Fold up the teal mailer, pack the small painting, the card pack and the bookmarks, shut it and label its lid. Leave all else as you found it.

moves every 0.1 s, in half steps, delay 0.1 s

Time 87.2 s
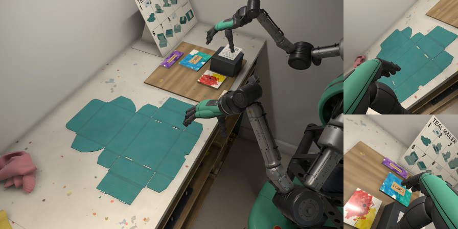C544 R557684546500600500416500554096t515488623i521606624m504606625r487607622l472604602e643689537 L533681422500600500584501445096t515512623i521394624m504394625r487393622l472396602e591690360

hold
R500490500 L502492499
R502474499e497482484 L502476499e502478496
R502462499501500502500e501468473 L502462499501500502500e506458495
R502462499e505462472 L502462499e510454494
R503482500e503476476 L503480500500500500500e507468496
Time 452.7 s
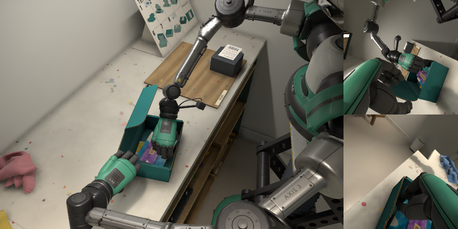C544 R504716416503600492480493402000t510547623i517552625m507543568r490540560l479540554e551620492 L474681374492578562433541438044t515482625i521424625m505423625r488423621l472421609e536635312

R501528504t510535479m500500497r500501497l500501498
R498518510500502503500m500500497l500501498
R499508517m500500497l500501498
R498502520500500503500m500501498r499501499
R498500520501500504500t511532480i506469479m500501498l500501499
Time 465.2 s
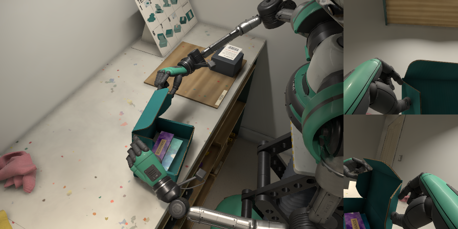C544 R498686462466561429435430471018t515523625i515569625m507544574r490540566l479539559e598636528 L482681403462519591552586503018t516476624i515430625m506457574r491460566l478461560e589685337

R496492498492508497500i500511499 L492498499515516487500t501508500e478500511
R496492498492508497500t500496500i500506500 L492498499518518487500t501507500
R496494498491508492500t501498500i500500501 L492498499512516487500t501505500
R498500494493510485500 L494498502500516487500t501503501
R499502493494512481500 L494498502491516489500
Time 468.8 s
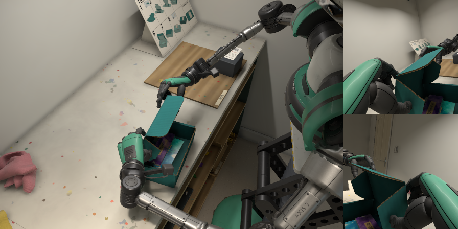C544 R500689451468561428424437481027t515518624i515577626m507544574r490540566l479539559e600641527 L486685406524567570535561429027t514482624i515423625m506457574r491460566l478461560e555665318

R513514494501494520500 L517512496509506516500t501499500i500502500
R513514494501494520500t501499500 L517514496509506516500
R512510495502496517500 L513512497508504512500t501499501
L507506499505502506500
Lt501499500
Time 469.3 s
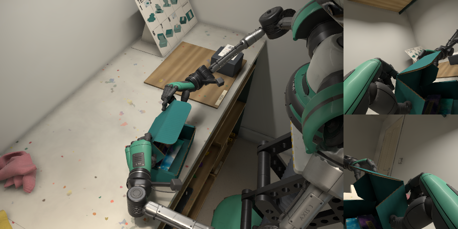C544 R504692450460556427438425477028t516518624i515577626m507544574r490540566l479539559e602646525 L491688405518563575522572434027t515482624i515424625m506457574r491460566l478461560e559669319

Li501501500
Rt500500501
R502502499500498503500 L503502500501502502500
R506508498502494509500 L509506498505506509500t501500500
R510512497503492513500 L512510495507510515500
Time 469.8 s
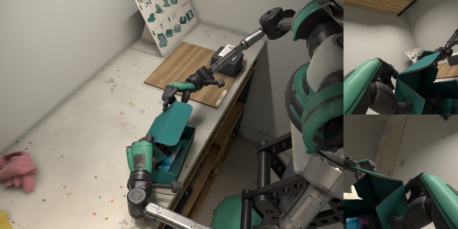C544 R505693450460555426441423475028t515517625i515577626m507544574r490540566l479539559e601646525 L492689405517562576518574436027t515483624i515424626m506457574r491460566l478461560e560670320

R510514497503492516500t500500499 L513512497507512515500
R510516497505490515500 L513516497506512516500
R510520499511488509500 L516522494504514517500
R507516499517488504500 L513518494497514518500
R503502503523492499500i500499500 L506508498486512517500
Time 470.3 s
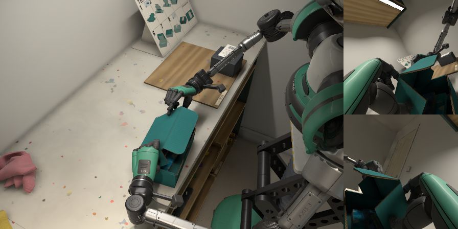C544 R507698449462557427452421463029t515517624i515577626m507544574r490540566l479539559e599647524 L495694403517562577498578437028t515483624i515424626m506457574r491460566l478461560e559671323

R500492506527494495500 L502498499479510515500
R498490507529494494500 L500494497476508515500
R498488507529494494500 L500492497476508515500
R498488507529494494500 L500492497476508515500t499500500i500502499e482476482
R498484504525502492500 L500494497482506513500e484478485
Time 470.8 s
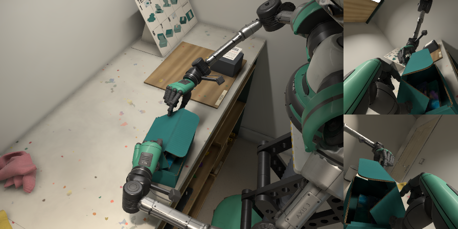C544 R507696451469576443451436441029t515517624i515576626m507544574r490540566l479539559e597636528 L495693402512579561482562424028t516483624i515423625m506457574r491460566l478461560e555666319

R494476502516518491500 L500498497490504506500
R493468501509530492500 Li500503500
R493468498508534491500
R492466497508532491500 Li501504500
R490468498506532492500
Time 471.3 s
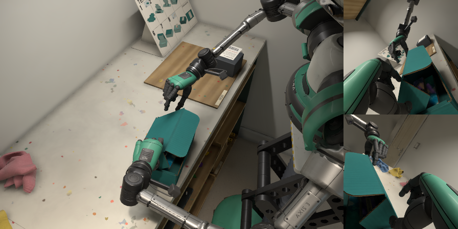C544 R505690452465584458434446448028t515517624i515576626m507544574r490540566l479539559e600630530 L495693402510582557479558421028t515483624i514422625m506457574r491460566l478461560e554664318

R490468498506534492500
R490470498508534491500 L500500500i501504500
R493472492508534491500 Li501505500
R501474483506532492500
R508478472505532490500
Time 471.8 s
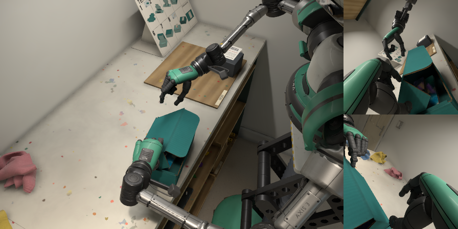C544 R503681451462589477415456471028t515517624i515576626m507544574r490540566l479539559e598626530 L495693402510581557479558421028t515483624i515423625m506457574r491460566l478461560e554664318

R514482461507534489500
R519484455507534489500
R522484452507534489500 Li501505500
R522486452507534489500
R519488452507532489500
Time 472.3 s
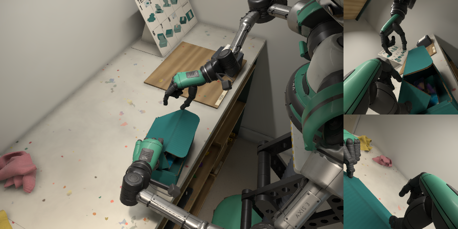C544 R508677441466594491406465496028t515517624i515576626m507544574r490540566l479539559e586630525 L495693402510581557479558421027t515483624i515424626m506457574r491460566l478461560e554664318

R518494450507532489500
R520506449505534488500
R520514446504534486500
R518518445505532485500
R513514454505526488500 Li501504500
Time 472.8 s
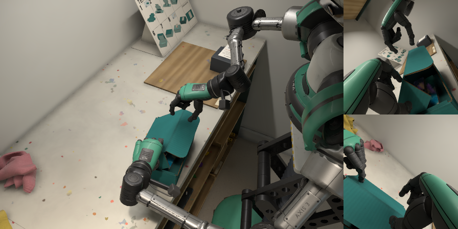C544 R514679427478597505406477527028t515517624i515576626m507544574r490540566l479539559e563640503 L495693402510582557479558421027t515483624i515424626m506457574r491460566l478461560e554664318

R506506476
hold
R501500502
hold
R495504497t500495500i500505500 Lt500504500i500498499
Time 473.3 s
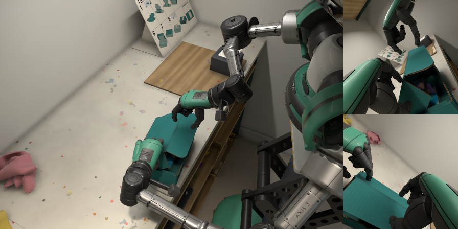C544 R515680424481598507407479532028t515517624i515576626m507544574r490540566l479539559e560641497 L495693402510582557479558421027t515483624i515425626m506457574r491460566l478461560e554664318

R484514487t500490500i500511500 Lt500510500i500491499
R479520484500498500500t500488500i500512500 Lt500512500i500485499
R481522487e494500490 Li500486500
R486522493500498500500 L494492505494500500500i500490500
R493520498 L479482515482502500500
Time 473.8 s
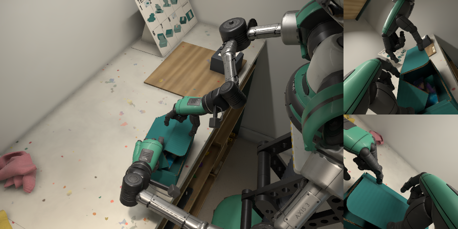C544 R510684421481598507407479531047t515505624i515589626m507544574r490540566l479539559e559642495 L495693402511582556479557421047t515495624i515409625m506457574r491460566l478461560e554664318

R496514501 L464480528469504500500i500501500
R498508501 L456490541463504497500i500504500
L452500552465506496500
L449506557466508495500
L450512559466508497500
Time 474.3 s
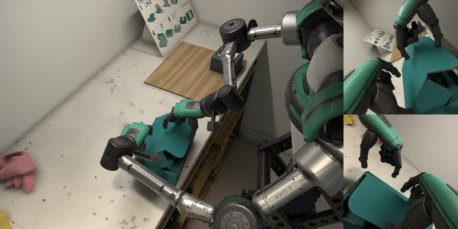C544 R510687421481598507407479530048t515504624i515589626m507544574r490540566l479539559e559643495 L484691411515594530475533409047t515495624i515410625m506457574r491460566l478461560e540657329

Rt500500501 L453520559466506497500
L466534556466506497500
L483552548469508500500
L499560533474506504500
L507552515485504505500
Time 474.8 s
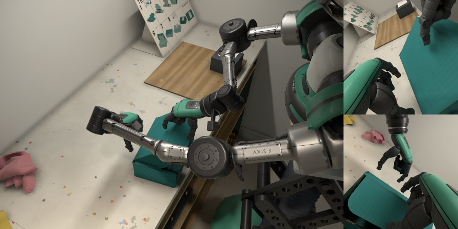C544 R510687421481598507407480530047t515504625i515589626m507544574r490540566l479539559e559643495 L476703425518598497469503405047t515495624i515410625m506457574r491460566l478461560e527642365

R499506498 L510540502
R496518498t500500499 L511534498498500501500
R491528502500500503500 L509526498
R488530505502500506500 L503514500
R484528506502500509500
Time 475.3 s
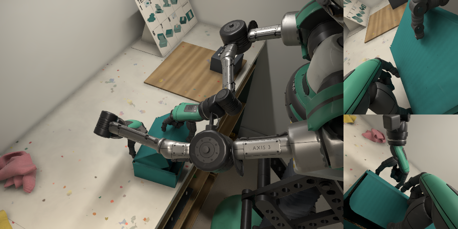C544 R508692422479597508407478530048t515504624i515589626m507544574r490540566l479539559e560645494 L478711425517598495468500405047t514495624i515410625m506457574r491460566l478461560e529645366

R482526507502500509500
R482522507502500509500
Rm499500503
Rt500505501 Lt502500501i501500501
Rt500506501
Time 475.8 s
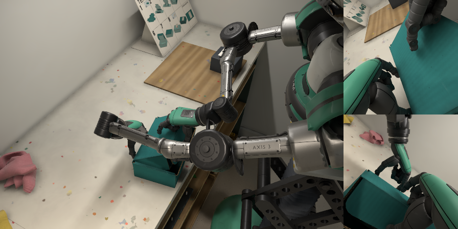C544 R505696423474596509408473530051t515500624i515589626m506544574r490540566l479539559e561646494 L478711425517598495468500405047t514495624i515410625m506457574r491460566l478461560e529645366

Rt500507501 Li500501501
Rm500500501
R498506501500500500500t499507500 Lt501492500i501510500m500500499r499500499l501500499
R501518502t499508500e500500500 Lt501483499i501518499m500500497r500500497l501500497
R501528502499500496500 Lt502479498i502520498r500500497
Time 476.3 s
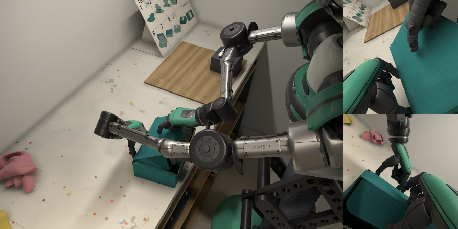C544 R505697423475596509408473529049t515502624i515589626m506544574r490540566l479539559e561646494 L478711425517598495468500405036t514489625i515419626m506457573r490460565l479461558e529644367

R501528502495500488500 Lt501488499i501511499m500500497r500500497l501500497
R503524500493500480500t499508500 Lt501501500i500499500m500500497r500500497l500500498
R504518499492500472500t500507500 Lt501508501i500493501m500500497r500500497l500500498
R506516500492500470500 L502500499t501510501i500491501m500500497r500500497l500500498
R506514500490500469500m500500499 Lt501509500i500491500m500500497r500499498l500499498
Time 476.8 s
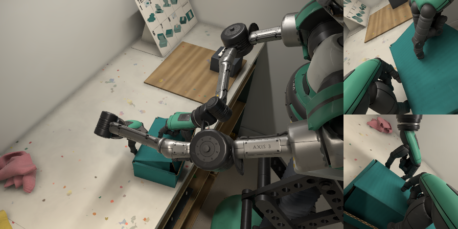C544 R507702422490599504405490530047t514505624i514591625m506544575r490540566l479539559e561647494 L478711425516598495468500405027t514482624i515424625m506457568r490460560l479461555e529644367

R503514500491500474500i500497500 Lt501508500i500492500m500499498
R503514500493500480500t500501500i501496500e497496500 Lt501506500i500494500m500500501r499498501l500499500
R503512500495500485500t500498500i501496500 Li500496500m500500503r499499502l500500502
Rt500495500i501495500 Lt501503500m500500503r500500503
Ri500494500 Li501498500m500500503l500501503
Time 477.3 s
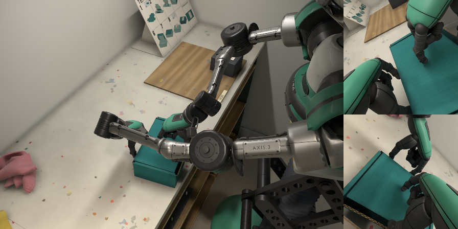C544 R508705422508600498405508531044t515509624i515592625m506544574r490540566l479539559e561647495 L478711425517598495468500405041t514492625i515414626m506456568r490459560l478460555e529645366

Rt500497500i500494501 Lt501502500r500501502
Li500498500m500500502r500500502
Rt500499500e506514498 Lt500502500m500500502r500500502l501500501
R502504499e522542492
Re535562486
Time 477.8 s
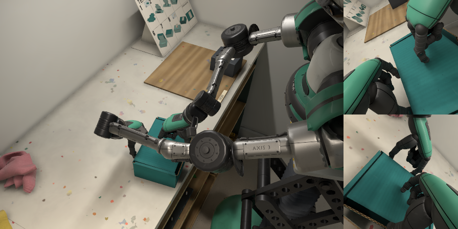C544 R507705422508600498405508531047t515505624i515588625m506544574r490540566l479539559e562648495 L478711425517598495468500405044t515494625i515412626m506456572r490459564l479460557e529645366

Re541566480 Lm500500501l500500501
Re543564476
Ri501498500e543562471 Lr500500501
Re547558465
Re547556460
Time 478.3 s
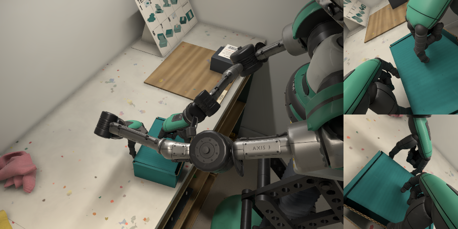C544 R508705422508600497405508531047t515505624i515588625m506544574r490540566l479539559e574667487 L478711425517598495468500405045t514494625i515412625m506456573r490459565l479460558e529645366

Re548552454
Re548548451
R503500500t500503500i500496500e545540451 L500496500t501485500i501516500
R508472503t500508500i500491500e518516474 L493480501t501478499i501522499m500500499r500500499
R511440509i500493500 L486462502t502473496i502526496m500500497r500500497l500500498
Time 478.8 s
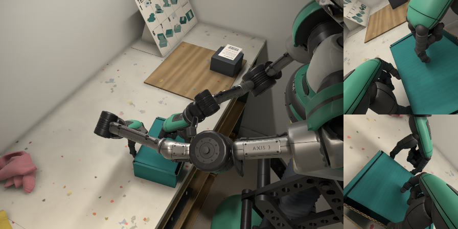C544 R508705422509600497405509530044t515506624i515586625m506544574r490540566l479539559e584677477 L478710425517598495468500405033t515487625i515421626m506456573r490459565l479460558e529645366

R502432524501496504500t500506500i500494500m500500499 L489448491503498503500t502476494i502522494m500500497
R497446537499492508500t500501500i500499500m501500500 L497442471505496506500t501484496i502515496m500500497r500500497l501499498
R492460549498490513500t500503500i500496500 L502436453509494508500t499512503i498488503m500501503r500500502l500500502e504518394
R482476571497484518500t500504500e538498562 L507428441512492511500m500500505l500500502e510512386
R475488590498480525500t500504500 L512424431512490511500r500500503
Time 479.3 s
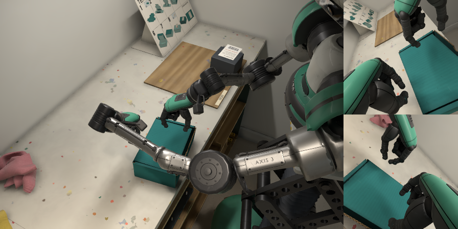C544 R506690434499600497402499522031t515514624i515577625m507544574r490540566l479539559e587676486 L476693416510600501472504404012t515472624i516433624m506457573r490459564l478460558e529646345

R475492597498478528500t500506500i500494500m499500499 L512418431513490512500r500500502l500500501
R480494599495478528500t500500501i500499500m499500500 L512432443509492511500
R487494601495478528500t500500501i500501500 L505464469
R495492602495480528500t500499500 L501490492503500500500l501501501
R503494602497480527500
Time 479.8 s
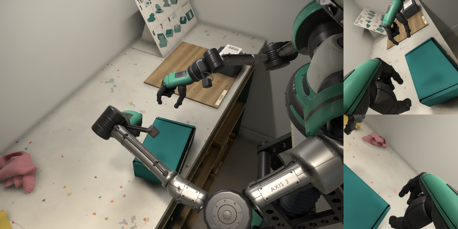C544 R501688461474596491403474502028t515517625i515576625m506544574r490540566l479539559e608667510 L478679405502600509477509403020t515478624i515429625m506456574r490459566l479461559e533646329

R509494603497480527500 L498500501
R513494602497480527500
R519494599497480527500
R525494600497478527500
R531494600495478528500
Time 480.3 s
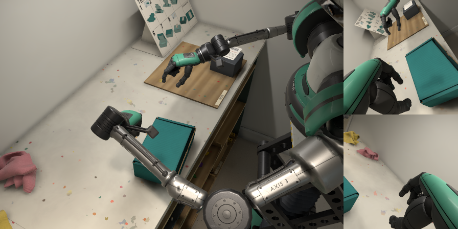C544 R506686489454587482414451485028t515517625i515576625m506544574r490540566l479539559e627640529 L478679405502600509477509403020t515478624i515429625m506456574r490459566l479461560e533646329

R538494599494480526500
R544496591494478526500
R550494586497478527500e471402512
R554494588497478527500e477440501
R558494590495478528500e496492501
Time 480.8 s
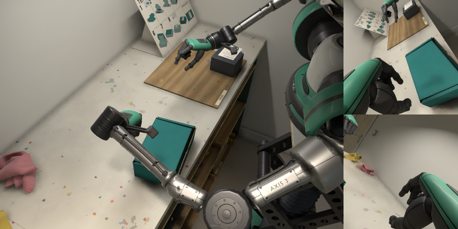C544 R517683513438572469434430471028t515517625i515576625m506544574r490540566l479539559e624611534 L478679405502600509477509403020t515478624i515429625m506456574r490459566l479461560e533646329

R552502574495480522500e510526497
R531502539e510522499
Re507510502
R502500499500500500500
hold
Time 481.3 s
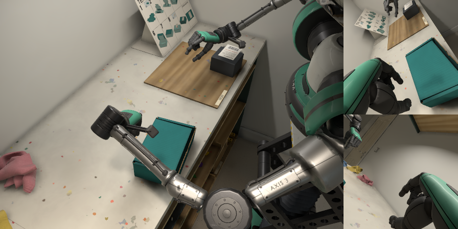C544 R525682523434564462445423467028t515517625i515576625m506544574r490540566l479539559e626614534 L478679405502600509477509403020t515478624i515429625m506456574r490459566l479461560e533646329

hold
hold
hold
R503502500
hold
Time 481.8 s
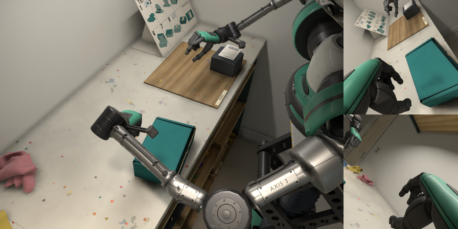C544 R525683523434564462445423467028t515517625i515576625m506544574r490540566l479539559e626614534 L478679405502600509477509403020t515478624i515429625m506456574r490459566l479461560e533646329

R500502500
hold
hold
hold
B499496495
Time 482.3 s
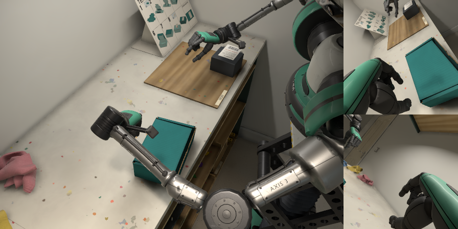C544 R525683523434564462445424467028t515517625i515576625m506544574r490540566l479539559e626615534 L478679405502600509477509403020t515478624i515429625m506456574r490459566l479461560e533646329

B497488483
B494479470
B492471459
B489464450
B488460444
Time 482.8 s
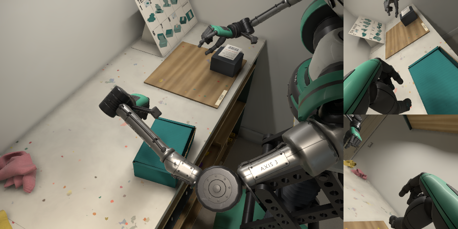C544 R546683544430565470441424474028t515517625i515576625m506544574r490540566l479539559e648615542 L485679433503600509465510407020t515478624i515429625m506456574r490459566l479461560e530646351

B487459442
B487460443
B488463447
B491468455
B493475465
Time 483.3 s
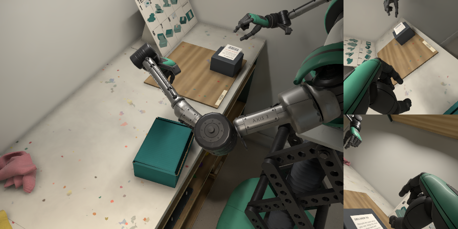C544 R585683571425564484437423486028t515517625i515576625m506544574r490540566l479539559e680615550 L503679473505600508448509415020t515478624i515429625m506456574r490459566l479461560e532646381

B496484478
B499494491
hold
hold
hold
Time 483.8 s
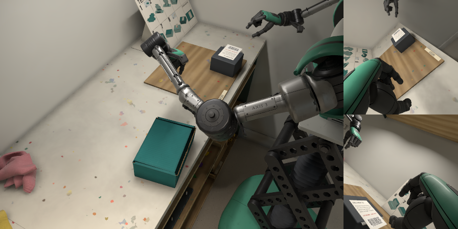C544 R595683577425565488436424489028t515517625i515576625m506544574r490540566l479539559e694615551 L509679484505600508444509418020t515478624i515429625m506456574r490459566l479461560e533646393

hold
hold
hold
hold
hold
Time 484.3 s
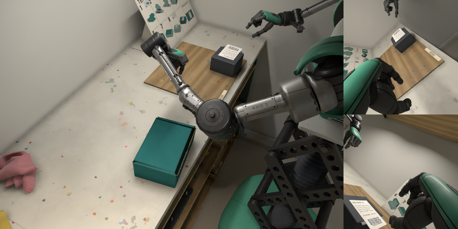C544 R596683577424564488437423489028t515517625i515576625m506544574r490540566l479539559e694615551 L510679484505600508444509418020t515478624i515429625m506456574r490459566l479461560e534646393

hold
Ri500501500
Rt500496501i501505501m500500505
Rt500487501i502512501m499504522
Rt501481500i504520500m499526543
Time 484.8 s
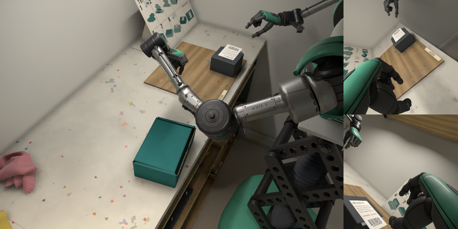C544 R596683577424564488437423489032t515515625i516580626m506543578r490540566l479539559e694615551 L509679484505600508444509418020t515478624i515429625m506456574r490459566l479461560e534646393

Rt501480499i507522499m500549543
Rt500484498i503516498m501557525
Rt500490498i504508499m501531507
Rm501517499
hold
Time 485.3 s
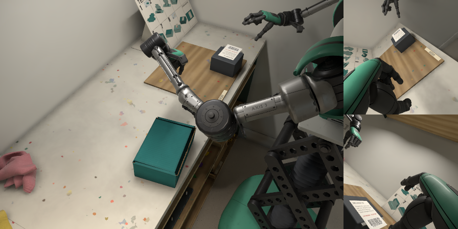C544 R596683577424564488437424489096t515489624i523605625m506600626r490540566l479539559e694615551 L509679484505600508444509418020t515478624i515429625m506456574r490459566l479461560e534646393

R501504502500500503500t500503501i501497501m500497500
R505526503497500515500t500509501i500491500m500488500e526588478
R510550505495500528500t500511501i500489500m500487500e525648458
R512564505495500534500t500512500i500491499m500488500e496650456
R504562502495500534500t499511500i500490500m500488500
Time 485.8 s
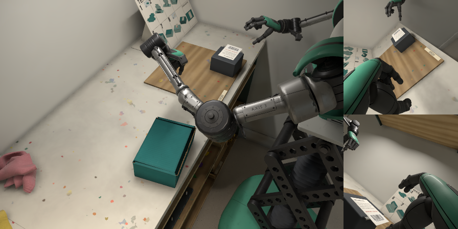C544 R597691578414550487451413491076t516500625i524592625m506591625r490540566l479539559e697640544 L510679484505600508444509418020t515478624i515429625m506456574r490459566l479461560e533646393

R492564497492500531500t499511500i500488500m500488500
R476558494494500526500t500512500i500488500m500488500
R467546492497500521500t500510500i500488500m500489500
R465530493499500514500t500510500i500495500m500495500
R469514495t500508500i500495500m500496500
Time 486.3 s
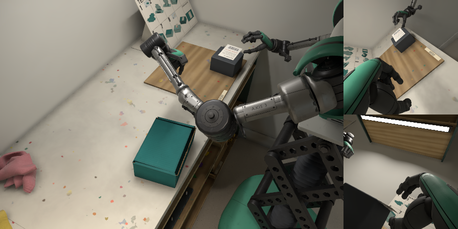C544 R592704577406529484472404494044t515516625i524575626m506574625r490540566l479539559e682661538 L509679484505600508444509418020t515478624i515429625m506456574r490459566l479461560e534646393

R472504495t500503500i500497500
R472500495499502498500i500499500m500499500
R475500495t501505499i500497499m500497499r500501499l500500499
R486500499t500501500i500499500m501500500r499500500l501500500
Rt500504499i500497500m500498500
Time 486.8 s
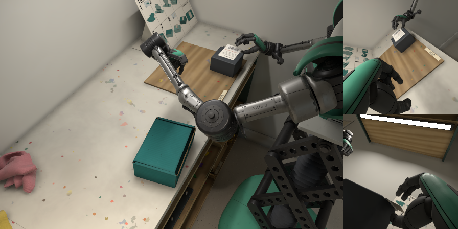C544 R584705576405528485473404495033t515523624i524571625m506570625r490540565l478539559e675665537 L509679484505600508444509418020t515478624i515429625m506456574r490459566l479461560e534646393

Rt500499500i500500501m500501500r500500501l500500501
Rt500499500m500501500
Ri500501500
hold
R499498498
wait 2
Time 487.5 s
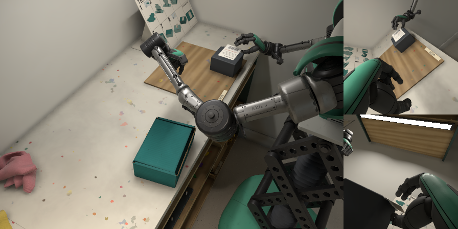C544 R584705576405528485472404495034t515523624i524571625m507571625r490540566l478539560e675665537 L509679484505600508444509418020t515478624i515429625m506456574r490459566l479461560e534646393

Ri500499500
R500500500t500505500i500495500m500496500
R500502500i500495500
Ri500494500m500496500
Rt500504500i500494500m500496500
Ri500494500m500496500
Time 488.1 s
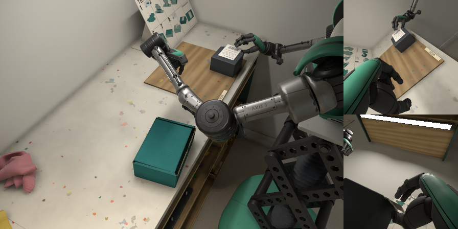C544 R584705576405528485472404495024t515527624i524565626m507567625r490540566l478539560e675665537 L509679484505600508444509418020t515478624i515429625m506456574r490459566l479461560e534646393

Rt500504500i500494500m500496500
Rt500504500i500494500m500496500
Rt500504500i500494500m500496500
Rt500504500i500494499m500495500
Rt500504500i500494499m500495500
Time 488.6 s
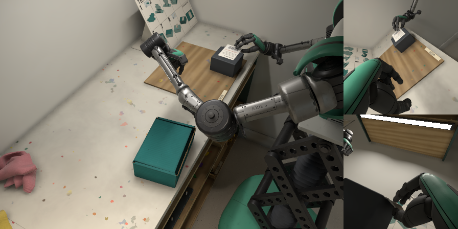C544 R584705576405528485472404495010t515533624i524555626m507560625r490540566l478539560e675665537 L509679484505600508444509418020t515478624i515429625m506456574r490459566l479461560e534646393

Rt500504500i500496500m500495500
Rt500504500i500500501m500495500
Rt500504500i500501500m500495500
Rt500505500m500496500
R500500500t500505500m500499500
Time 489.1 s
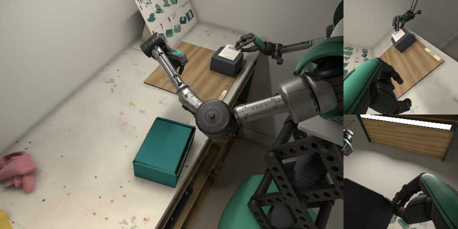C544 R584705576405528485472404495000t515538625i524553626m507553626r490540566l478539560e675665537 L509679484505600508444509418020t515478624i515429625m506456574r490459566l479461560e534646393

Rt500503499i499496499m499498499l500500499
Rt500507497i498493498m499496498r500500497l501500497
hold
Rt500509497i499494498m500495498r500500497l501501497
R499490498m500496498r500500497l501500497
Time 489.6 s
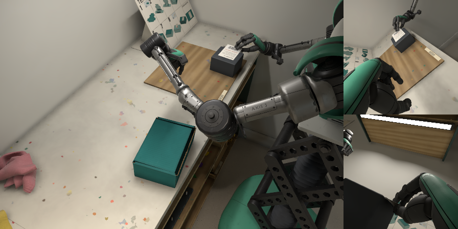C544 R584705576405528485472404495000t515539624i524552626m506552625r490540564l479539557e675665537 L509679484505600508444509418020t515478624i515429625m506456574r490459566l479461560e534646393

R499478498r500500497l500500498
R497468497i499496499r500500497l500500498
R499462496r500500497l500501498
R499458496t501507498r500501498
R497450497502500499500
